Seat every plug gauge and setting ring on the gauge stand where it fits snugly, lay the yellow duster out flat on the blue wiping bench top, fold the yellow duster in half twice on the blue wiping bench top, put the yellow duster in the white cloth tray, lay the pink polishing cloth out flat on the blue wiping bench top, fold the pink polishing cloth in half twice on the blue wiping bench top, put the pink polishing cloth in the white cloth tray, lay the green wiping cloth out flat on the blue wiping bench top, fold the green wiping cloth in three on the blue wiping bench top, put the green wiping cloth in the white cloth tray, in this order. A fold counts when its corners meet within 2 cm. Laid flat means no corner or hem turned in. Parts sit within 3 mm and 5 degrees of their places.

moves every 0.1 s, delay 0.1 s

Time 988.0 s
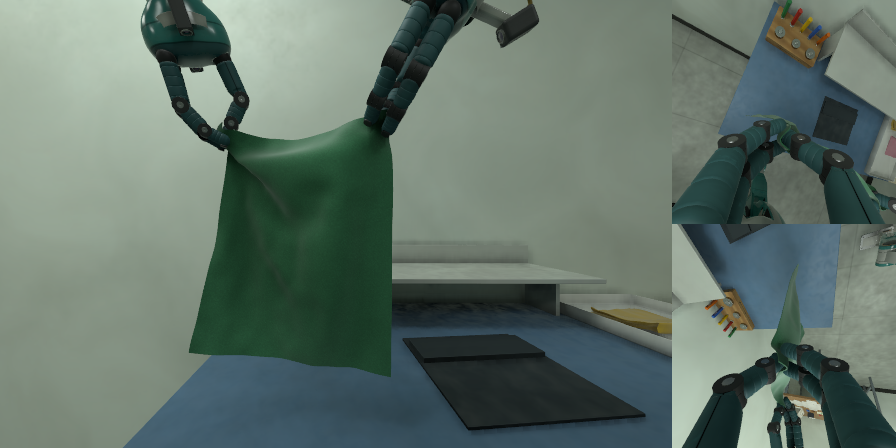C500 R513470312455584530481524405000t500494646i512504648m488505646e602457274 L461470326522593530589469533000t500504645i512494648m488499647e396453271 E500500

hold
hold
hold
hold
hold
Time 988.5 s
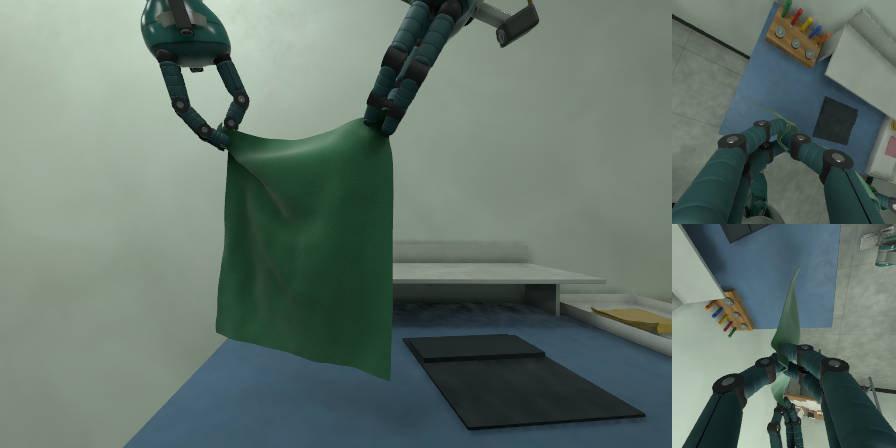C500 R513470312455584530481524405000t500494646i512504648m488505646e602457274 L461470326522593530589469533000t500504645i512494648m488499647e396453271 E500500

hold
hold
hold
hold
hold
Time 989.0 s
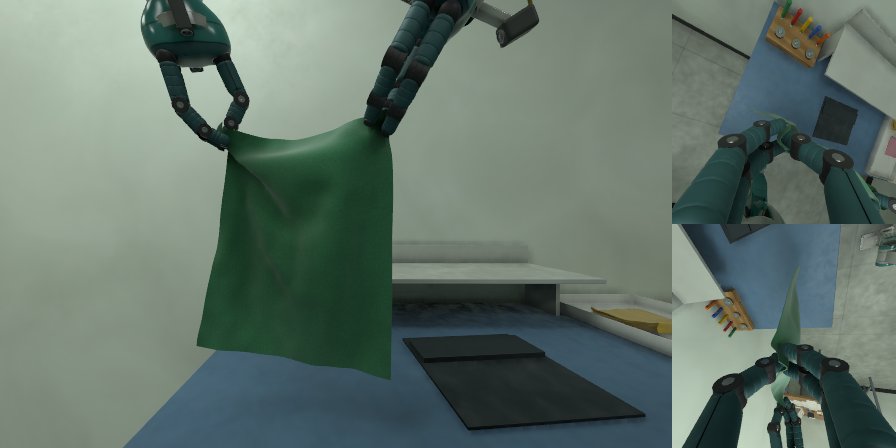C500 R513470312455584530481524405000t500494646i512504648m488505646e602457274 L461470326522593530589469533000t500504645i512494648m488499647e396453271 E500500

hold
hold
hold
hold
hold
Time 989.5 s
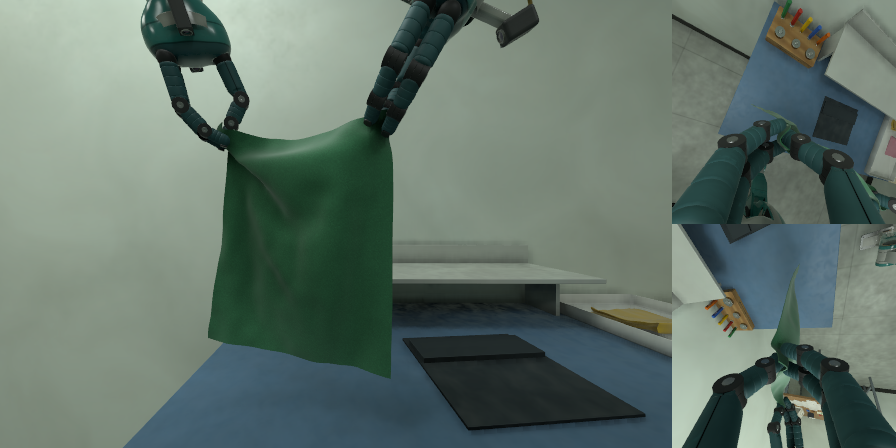C500 R513470312455584530481524405000t500494646i512504648m488505646e602457274 L461470326522593530589469533000t500504645i512494648m488499647e396453271 E500500

hold
hold
hold
hold
hold
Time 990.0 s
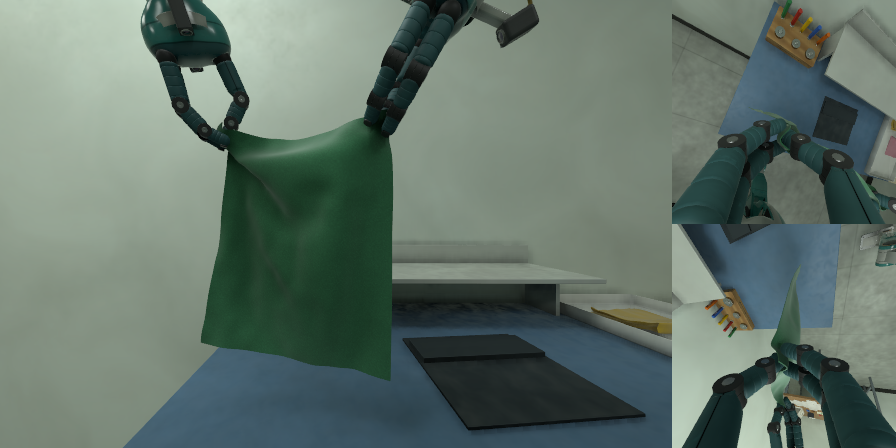C500 R513470312455584530481524405000t500494646i512504648m488505646e602457274 L461470326522593530589469533000t500504645i512494648m488499647e396453271 E500500

hold
hold
hold
hold
hold
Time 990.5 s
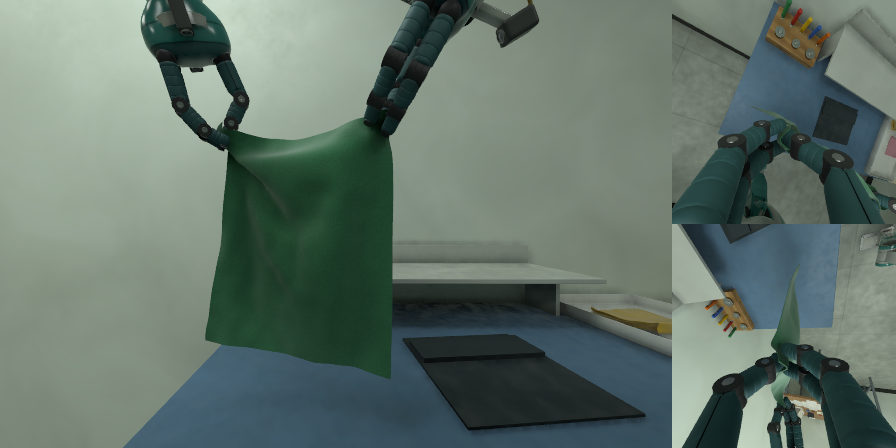C500 R513470312455584530481524405000t500494646i512504648m488505646e602457274 L461470326522593530589469533000t500504645i512494648m488499647e396453271 E500500

hold
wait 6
R500501501 L499501501
R500501503 L499501503
R500501506 L499502505
R500500509501499500500 L500502506500499501500
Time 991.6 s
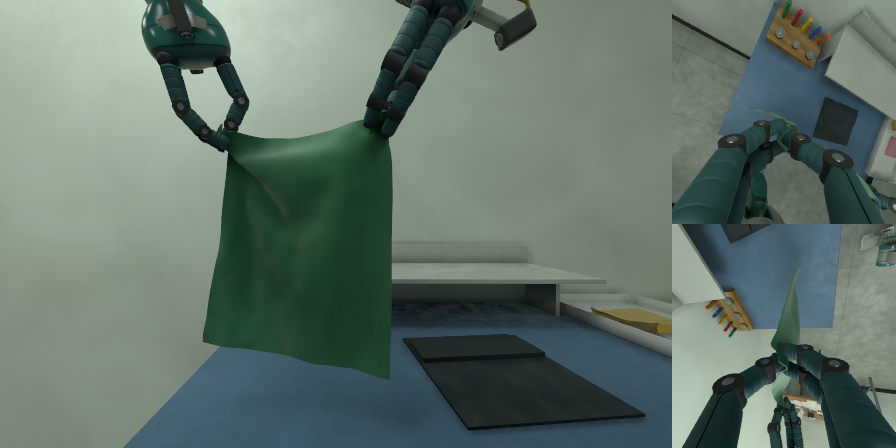C500 R513470313455584530481524405000t500494646i512504648m488505646e601457274 L461470327522593530589468533000t500504645i512494648m488499647e396453271 E500500

R500501512 L500503508
R499502515501499499500 L499502511501499501500
R499504518502498499500 L499503513
R499504520 L499503515501498501500
R500505521502498500500 L498505516
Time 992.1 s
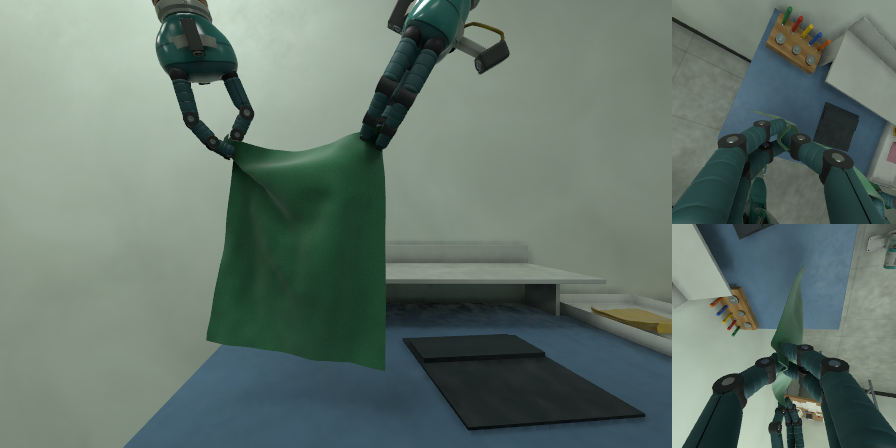C500 R512472322455584531484527405000t500494646i512504648m488505646e598459277 L460472333519593532589470535000t500504645i512494648m488499647e399454274 E500500

R500504520502498500500 L498505516501499501500
R499503521502498499500 L497506516501498501500
R499502522502498499500 L497505516501498501500
R499503522503498500500 L497505516501498501500
R499504521503499500500 L497504516
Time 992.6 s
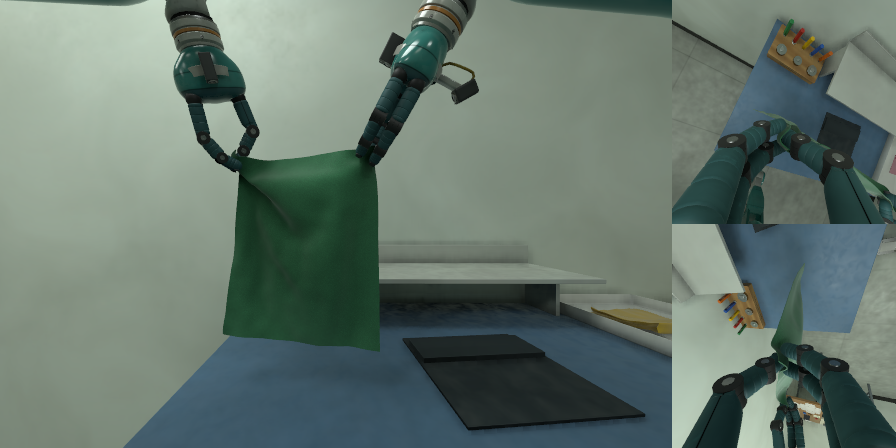C500 R512473333454583532488530405000t500494646i512504648m488505646e595460279 L459474341517593533588471537000t500504645i512494648m488499647e402455276 E500500

R499504521502499499500 L498503516501499501500
R498503521502498499500 L498504516501499501500
R499503522502498499500 L498505517501498501500
R500502521502498500500 L499504517501498501500
R500502520502498500500 L500504517502498501500
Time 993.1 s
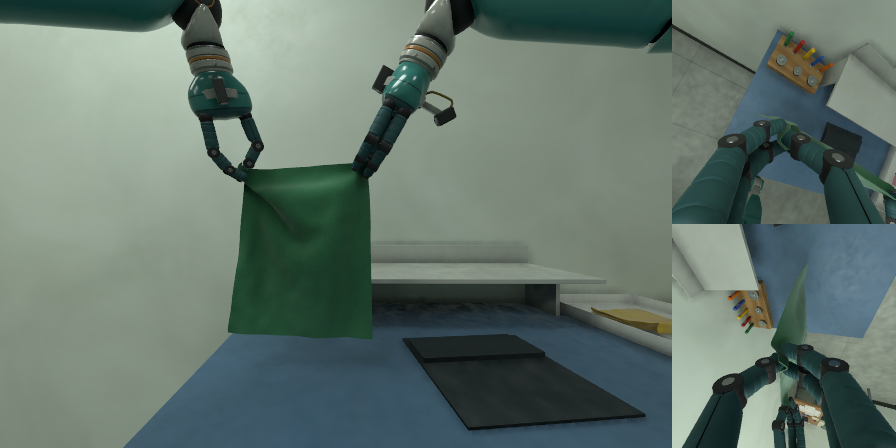C500 R511475344454582533492533406000t500494646i512504648m488505646e589462282 L458477350514593534588472538000t500504645i512494648m488499647e406456278 E500500

R499503519502498500500e491498503 L500504517
R498504520502499499500 L498505517501499501500
R498503521503499499500 L497505517501498502500
R499504522503498499500 L496506517
R500504522502498500500 L497505518501499501500
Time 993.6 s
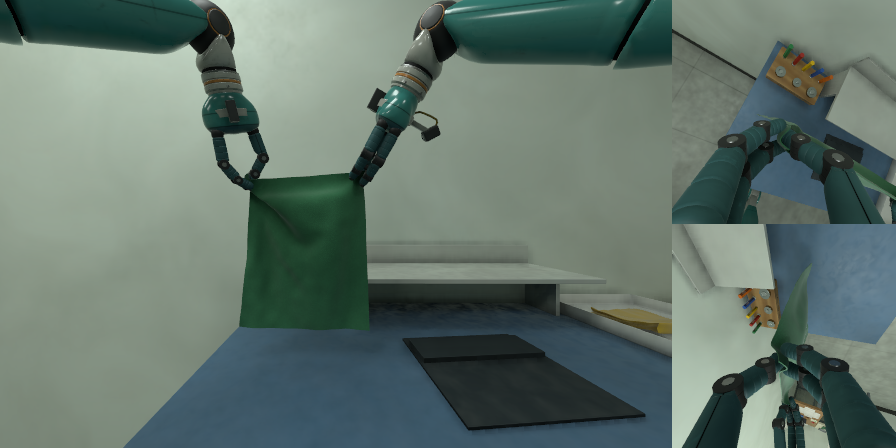C500 R511477355454581535495537407000t500494646i512504648m488505646e583462284 L457479359511592536588474540000t500504645i512494648m488499647e412456281 E500500

R500503522502498500500 L497504518501498501500
R500502521502498499500 L497503516
R500501519502499499500 L498502514501499501500
R500501516502499499500 L499502512501499501500
R500502512 L500502509501499501500
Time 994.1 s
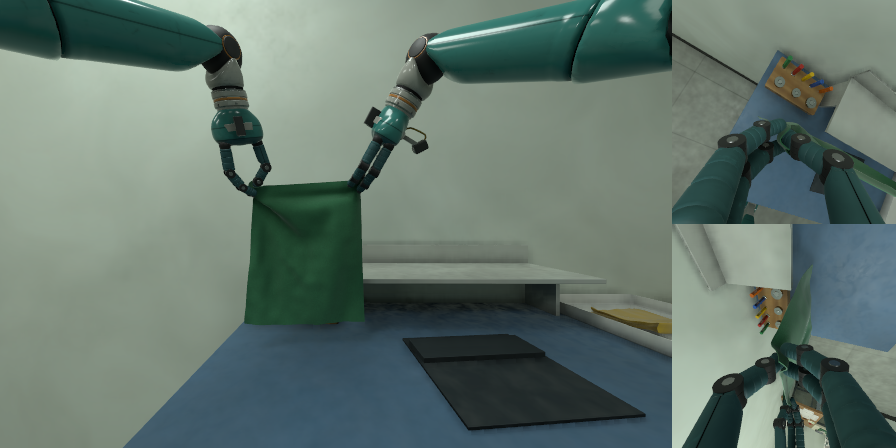C500 R510478367453581535499540408000t500494646i512504648m488505646e572461287 L455481368509592537587474542000t500504645i512494648m488499647e421456284 E500500

R500501510501500500500 L500502507501499501500
R499501507501500500500 L500502504
R499500504 L499502502
R500500502 L499501501
hold
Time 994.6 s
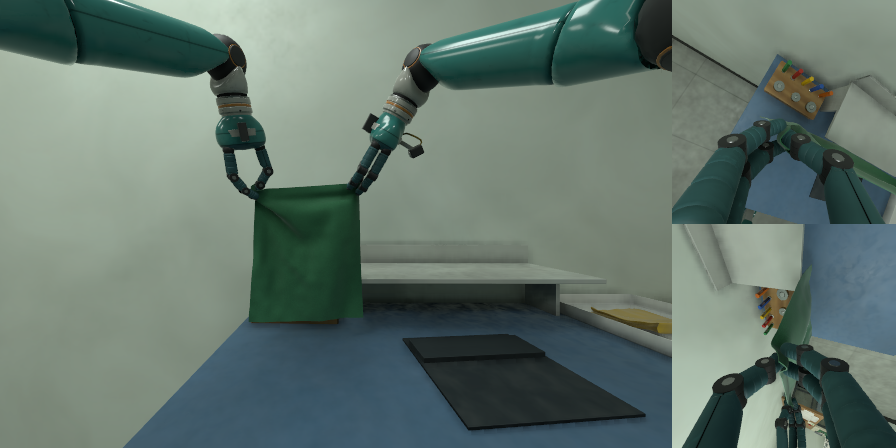C500 R510479370453581536500541409000t500494646i512504648m488505646e568460287 L455482371508592538587475542000t500504645i512494648m488499647e423456285 E500500

R500500500
hold
hold
E500502
E500517
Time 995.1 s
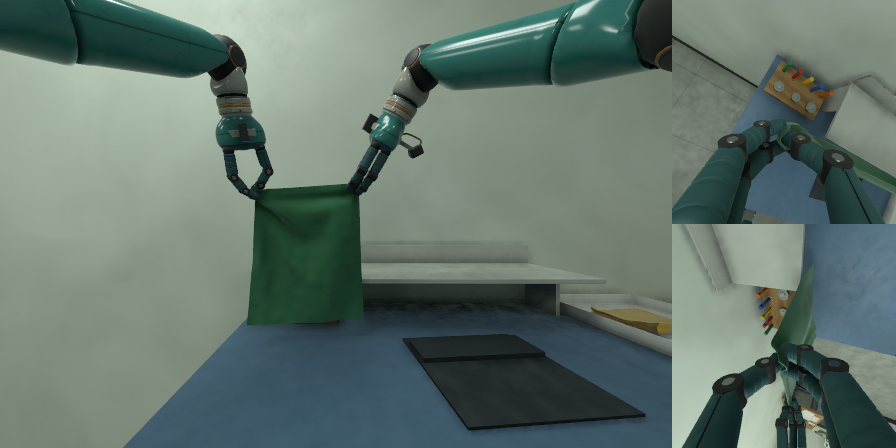C500 R510479370453581536500541409000t500494646i512504648m488505646e568460287 L455482371508592538587475542000t500504645i512494648m488499647e423456285 E500500

E500545
E500576
E500595
E500593
E500569
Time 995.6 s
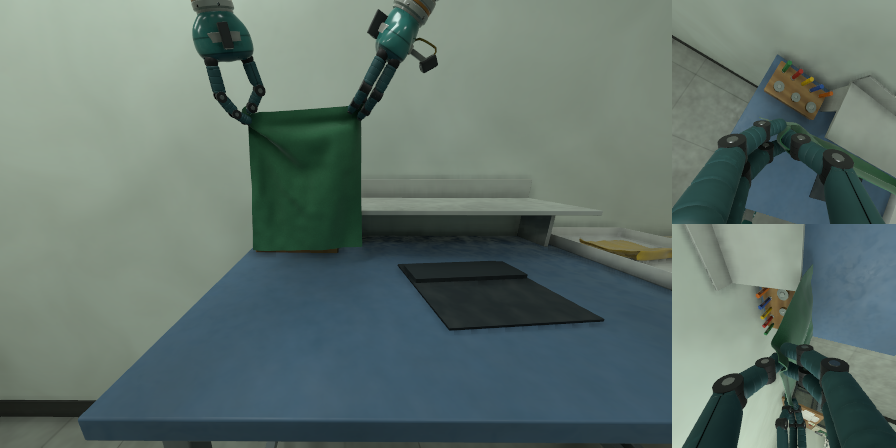C515 R511473369453581536501541409000t500494646i512504648m488505646e570454287 L456476368508592538587475543000t500504645i512494648m488499647e425450282 E500518

hold
hold
hold
hold
hold
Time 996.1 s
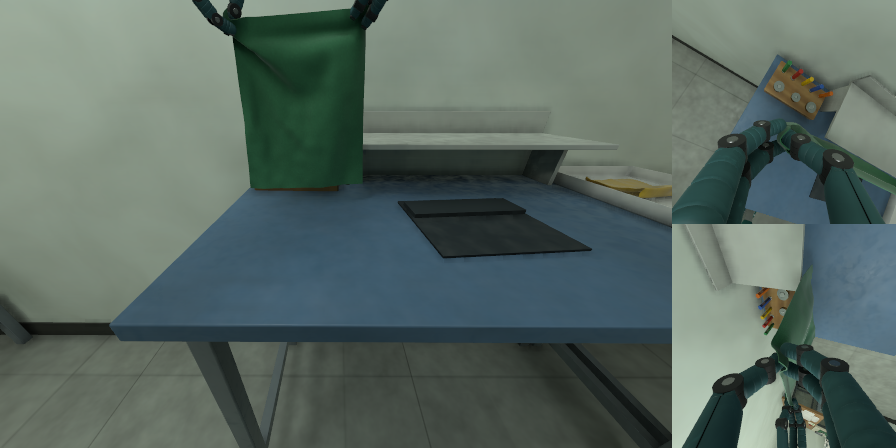C529 R508468371453581536500541409000t500494646i512504648m488505646e567449288 L453471371508592538587475543000t500504645i512494648m488499647e422445284 E500528

hold
hold
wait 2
R500505500 L500504500
R501510499 L500510499
R502517498498500500500 L499517497499500499500
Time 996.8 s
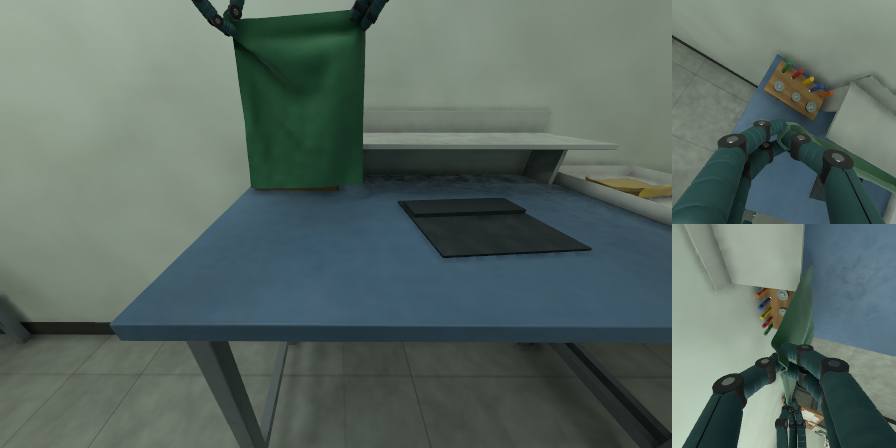C529 R508470370453581536500541409000t500494646i512504648m488505646e568451288 L453473370508592538587475543000t500504645i512494648m488499647e421447284 E500529

R502522495497499500500 L499521495498500498500e486510499
R501523492496499500500 L499522492497501497500
R500522489496500500500 L500522489497501497500
R499520487496500500500 L500519486498502498500
R499520485496500500500 L499518483498502498500
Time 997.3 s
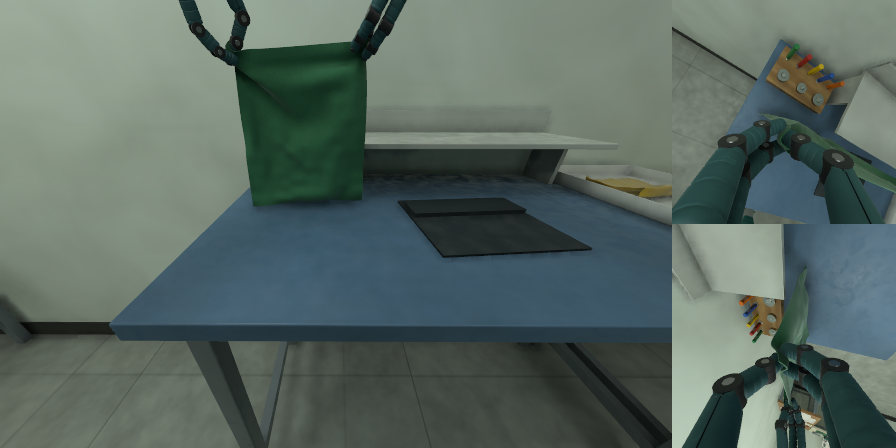C529 R509480366453583531501535406000t500494646i512504648m488505646e572457288 L453483366512593535587473542000t500504645i512494648m488499647e414451284 E500529

R500517484496500500500e516508497 L499517483497503498500
R500517483496500500500 L500518483497503499500
R500518482497500500500 L500518484498503499500
R500518481497500500500 L499517484498503499500
R501517482 L499516484499503500500
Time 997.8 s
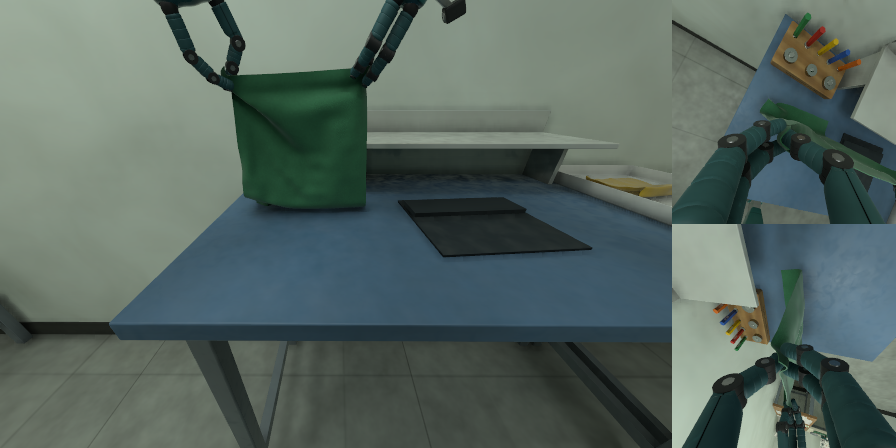C529 R509490357453584526500530404000t500494646i512504648m488505646e580462287 L453493357516594531588473539000t500504645i512494648m488499647e404458281 E500529

R500517482498499500500 L499516483499503500500e485505492
R500518481498500500500 L499516483499503500500
R499517480498500500500 L499516483499504500500
R500518481498500500500 L500518483499504500500
R499518482498500500500 L501517483499503500500
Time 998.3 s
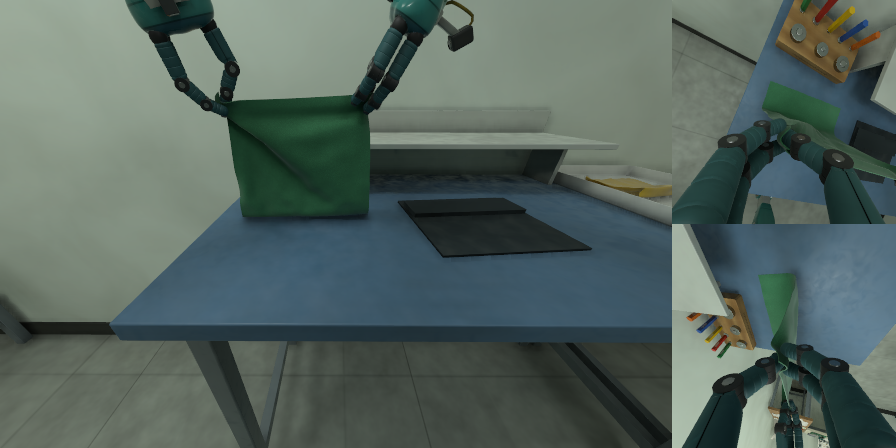C529 R508500347453585523500526404000t500494646i512504648m488505646e588468284 L453502348517594528590473533000t500504645i512495648m488499647e396462277 E500529

R499518483498500500500 L501517483500503501500
R499518482 L501517483500504501500
R500517482499499500500 L500517483500505501500
R500516482 L500517482500505501500
R500516483499500500500 L500517483500505501500
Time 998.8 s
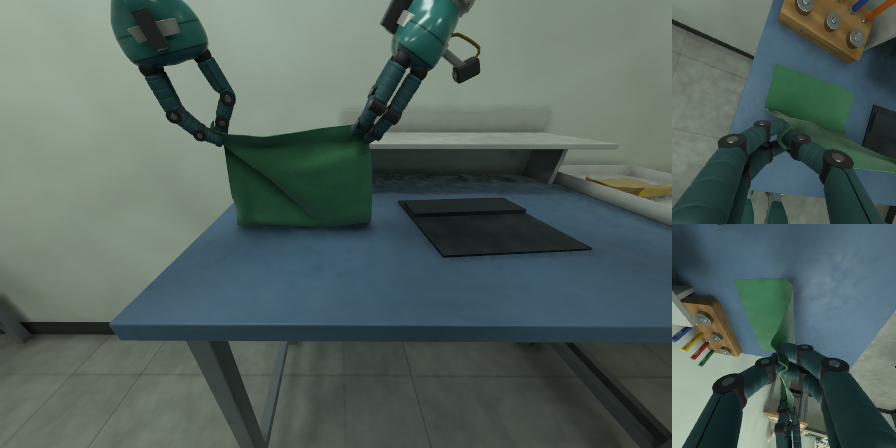C529 R508509337453586521501524403000t500494646i512504648m488505646e594474281 L453511339518595527593475526000t500504645i512495648m488499646e390466272 E500529

R499516483 L500516483500505501500
R500517483499500500500 L500516483500505501500
R501518482e510506493 L500516483500505500500
R501518483 L501516482500505500500
R501518484499500501500 L502516481501504501500
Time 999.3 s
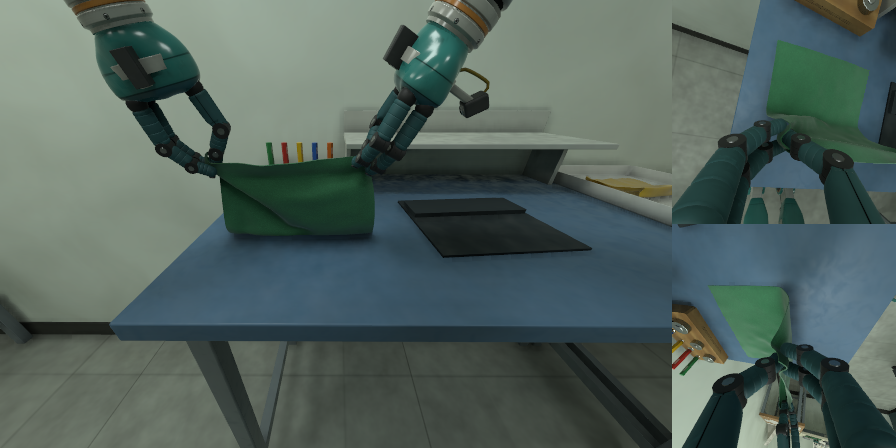C529 R508518328453586521500523403000t500494646i512504648m488505646e599478278 L454520329519595526595476518000t500504645i512495648m488498646e385470268 E500529

R501519484 L501517482501504501500
R500519483500500500500 L500517483501504501500
R499517482 L500517484501504500500
R499517482 L499517484500504500500e492503492
R500517482501500500500 L499516484501504500500
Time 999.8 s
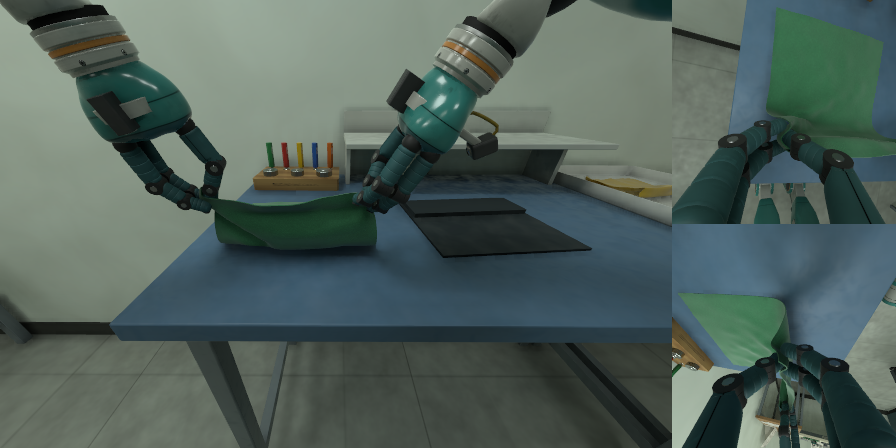C529 R508528319453586520500523403000t500494646i512504648m488505646e603483275 L454529320520594527597477510000t500504645i512495648m488498647e380474264 E500529

R501518481 L500516483501503500500
R501516481 L500516483501503500500
R500516481 L500517482501503500500
R500517481 L500517481501503500500
R501517481 L499516481501503500500
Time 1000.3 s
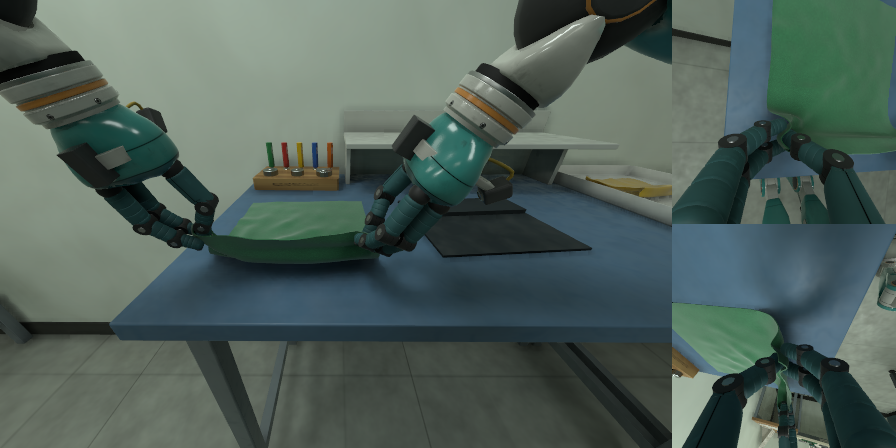C529 R509537308453586521500524403000t500494646i512504648m488505646e606488271 L454538311521594527597477504000t500504645i512495648m488498647e377477259 E500529

R502517481 L499515481501503500500
R501516481 L500514482
R500513484 L500511485500502501500
R499508489 L499507489
R499503494 L499504494
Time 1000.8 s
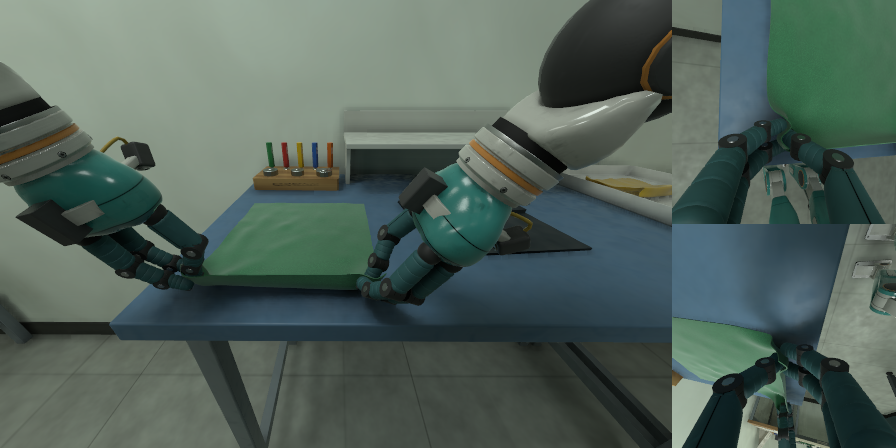C529 R509545299453586521500524403000t500494646i512504648m488505646e609494267 L454545302522594528597478499000t500504645i512495648m488498647e374480255 E500529

L500502498500500500500
hold
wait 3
L499500501
hold
hold
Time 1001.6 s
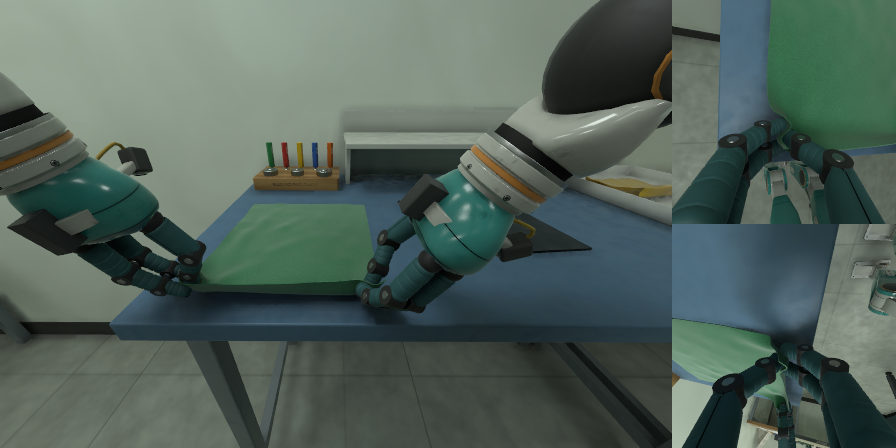C529 R509546298453586521500524403000t500494646i512504648m488505646e609494267 L454545301522594528597478499000t500504645i512495648m488498647e373480254 E500529

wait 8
Rt500513493i500490494m500492496 Lt500489494i500511494m500508496
Rt500501497i500501497m500502499 Lt500501498i500500497m500497498
Rt500490499i500511499m500511500 Lt500512500i500490499m500487500
Rt500487500i500513500m500513501 Lt500515500i500487499m500484500
Rt500487501i500513501m500512501 Lt500514501i500488500m500486501
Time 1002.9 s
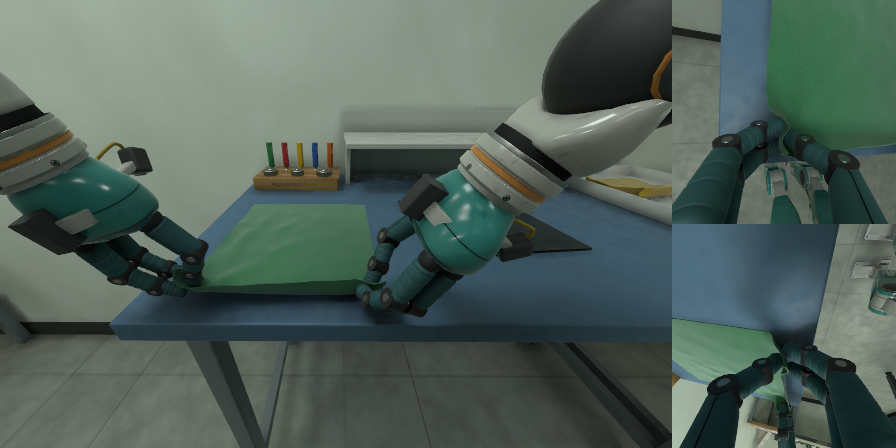C529 R509546298453586521500524403009t500486645i512512646m488513646e609494267 L454545301522594528597478499008t500513645i512488646m488488646e373480254 E500529

Rt500494500i500507500m500506500 Lt500506500i500493500m500493500
Rt500499500i500502500m500502500 Li500498500m500498500
hold
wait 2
R500500497499500500500 L498501499
R500499493497500500500 L494502496
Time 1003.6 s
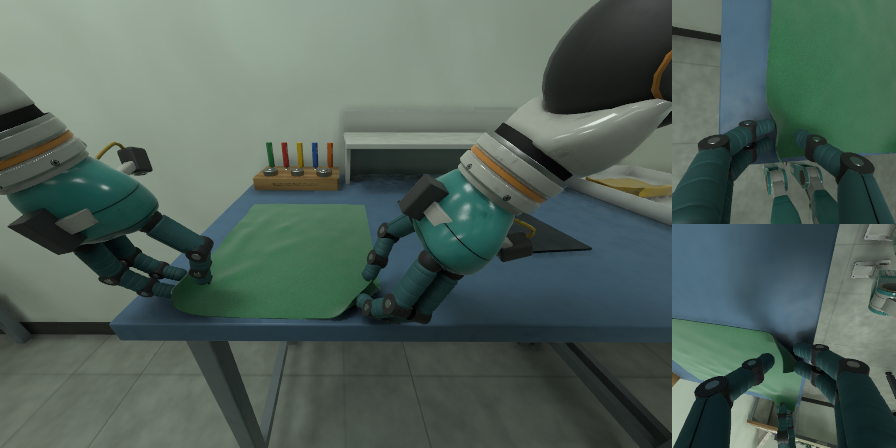C529 R509546298453586521500524403020t500481645i512518647m488519647e609494267 L454545301522594528597478499021t500520645i512482646m488482646e373480254 E500529

R500499488494500500500 L489501493
R501498484492500500500 L485499491
R502496483492500500500 L484496491501502501500
R503494484493500500500 L485493492501504502500
R503489490495500500500 L489488495502508503500
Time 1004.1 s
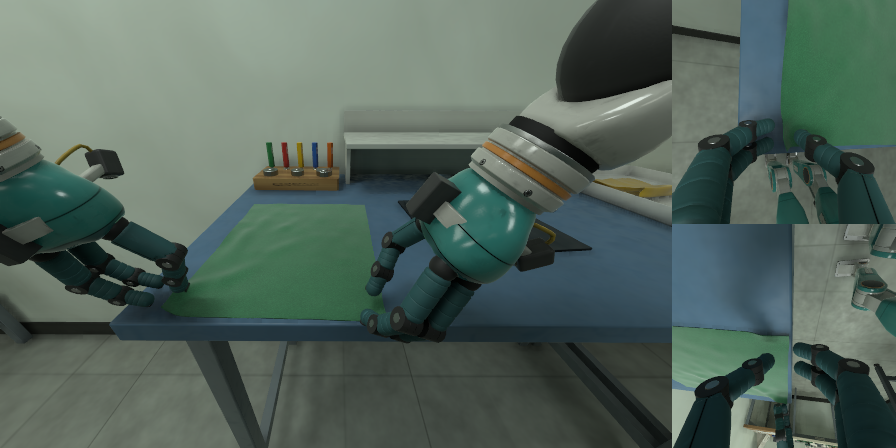C529 R509545291453587512500513401020t500481645i512518647m488518647e610493267 L448545297522594528598478498020t500520645i512482646m488482646e369477248 E500529

R502484496 L492484498503512505500e496481495
R501483500501500499500 L496483501503515506500
R501486503503500498500 L500486503502516507500
R500488505503500498500 L502488504502516507500
R500489505504500498500 L502489504503515506500
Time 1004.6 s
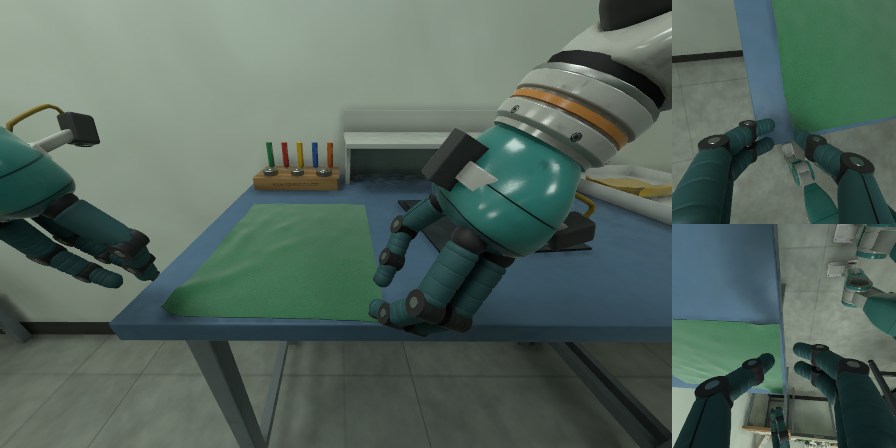C529 R510537289454588510500511401020t500481645i512518647m488518647e610489268 L444537296519594528596488475020t500520645i512482646m488482646e368469246 E500529

R499489505504500497500 L502489504503515506500
R499488505504501497500 L502488504503515507500
R500489505504501497500 L502489504503515507500
R501489505504500498500 L503489504503516506500
R501489505504500498500 L503489504502516506500
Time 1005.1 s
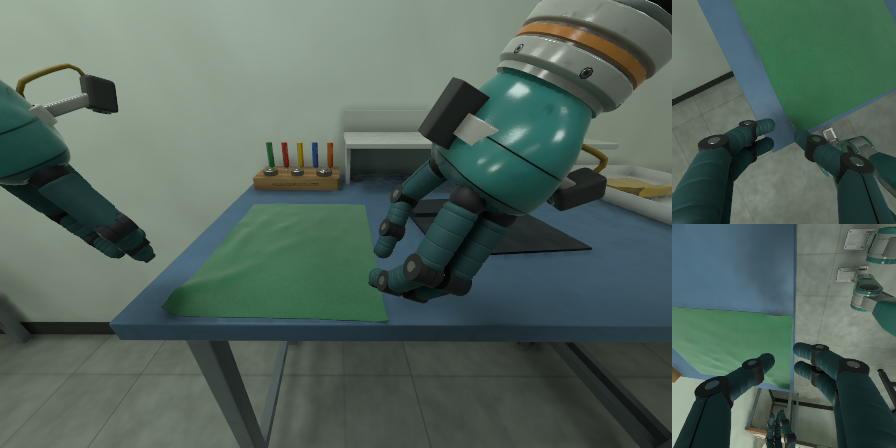C529 R511531292459589518500519402020t500481645i512518647m488518647e608484271 L445531299515595528584503446020t500520645i512482646m488482646e370466250 E500529

R500489505504501497500 L502490504503515507500
R499489505504501497500 L502490504503515507500
R499489505504500498500 L502490503503516506500
R500490506504500498500 L502489504503515506500
R499489506504501498500 L502490504503515507500
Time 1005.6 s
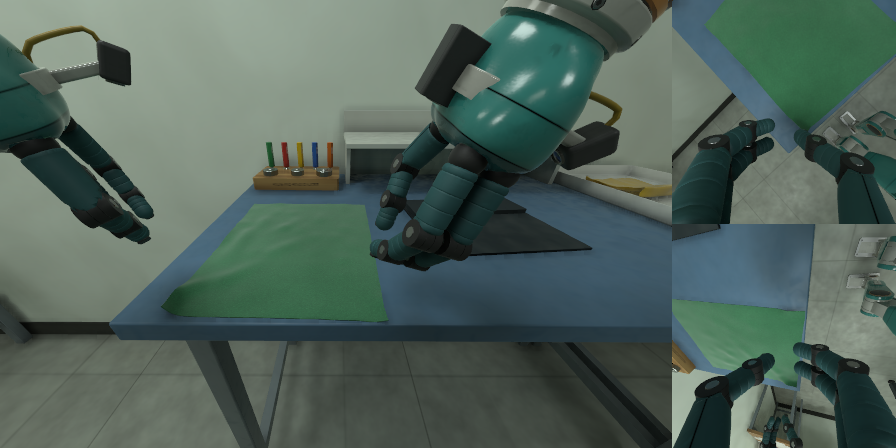C529 R510525295462590524500526403020t500481645i512518647m488518647e606480273 L446526301512595529566514426020t500520645i512482646m488482646e371464252 E500529

R499491505503501498500 L503491503502512506500
R499494503502500498500 L502494501501508504500
R499497502502500499500 L501497501501505501500
L500499500500502500500
R500500500500500500500
